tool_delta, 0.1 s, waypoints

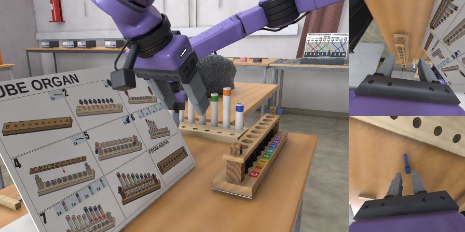R -20 289 871, -1 100 0, 100 1 -6, 28. L 15 114 498, 37 82 44, -77 0 64, 62. Base. Camera 330, -1 27 96, 100 2 0

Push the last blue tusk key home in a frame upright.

R500505516 L500500500 B500500499
